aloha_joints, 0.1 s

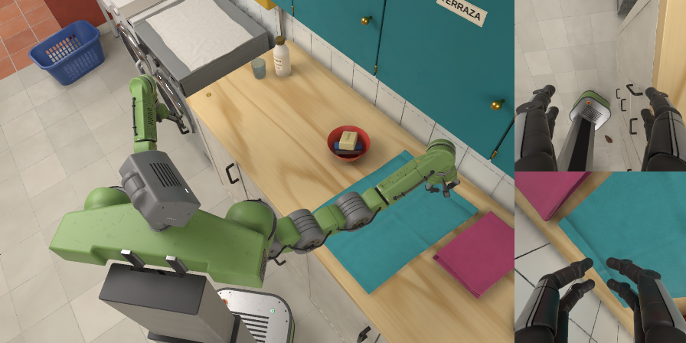R joints 55 56 12 46 142 119 -17, 480 -749 125, 21 -23 -95, -18 95 -26, 18, tips 18 -17 147, 18 17 146, -18 18 146, -18 -16 146. L joints 13 31 70 15 114 156 -132, 605 314 166, 0 0 -100, 60 -80 0, 126, tips 18 74 147, 18 -74 147, -18 -74 147, -18 74 147. Torso joints 689. Camera -333 -422 1395, 52 21 -83, 18 -97 -14
[0.223, 0.542, 1.225, 0.254, 1.981, 2.716, -2.310, 1.00, 0.018, 0.074, 0.147, 0.018, -0.074, 0.147, -0.018, -0.074, 0.147, -0.018, 0.074, 0.147, 0.960, 0.986, 0.203, 0.808, 2.477, 2.079, -0.290, 0.14, 0.018, -0.017, 0.147, 0.018, 0.017, 0.146, -0.018, 0.018, 0.146, -0.018, -0.016, 0.146, 0.689]

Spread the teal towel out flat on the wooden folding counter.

[0.223, 0.542, 1.225, 0.253, 1.981, 2.717, -2.310, 1.00, 0.018, 0.074, 0.147, 0.018, -0.074, 0.147, -0.018, -0.074, 0.147, -0.018, 0.074, 0.147, 0.953, 0.968, 0.185, 0.847, 2.516, 2.035, -0.106, 0.16, 0.018, -0.018, 0.147, 0.018, 0.018, 0.146, -0.018, 0.019, 0.147, -0.018, -0.018, 0.146, 0.689]
